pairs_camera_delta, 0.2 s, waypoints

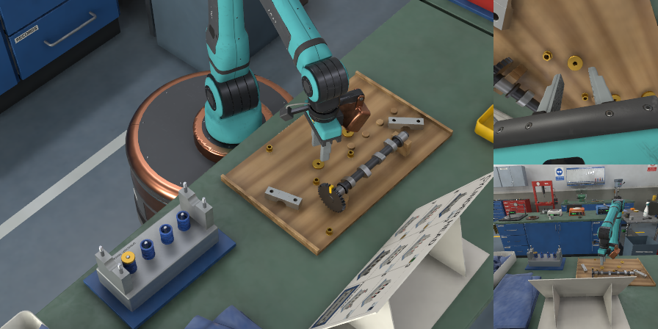R 174 -37 1934, 2 64 77, -34 -72 61, 40. Camera 1533, -2 -64 -77

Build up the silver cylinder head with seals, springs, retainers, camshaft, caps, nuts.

position x=+0 y=+2 z=+2
